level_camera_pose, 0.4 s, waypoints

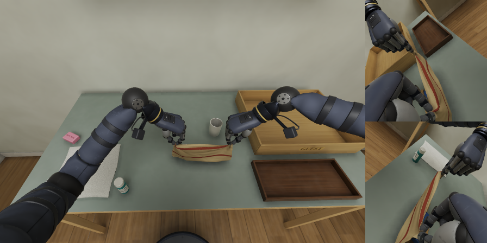R 186 488 326, -2 100 0, -100 -2 -2, 0, tips 15 43 123, 17 56 125, 7 45 63, -10 43 56, -22 42 51. L -26 488 326, 2 100 0, -100 2 -2, 0, tips 15 -40 123, 16 -55 124, 7 -45 63, -10 -43 56, -22 -42 51. Base. Head 0 49. Camera 675, 0 75 66, 100 0 0
R547622332498600500400498498000t500500500i500500500m500500500r500500500l500500500 L493622331502600500400502498000t500500500i500500500m500500500r500500500l500500500 B500500500 E500500

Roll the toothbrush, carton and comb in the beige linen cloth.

R547626323498600500400498498000t502511496i502484494 L493626323t501488496i502514494
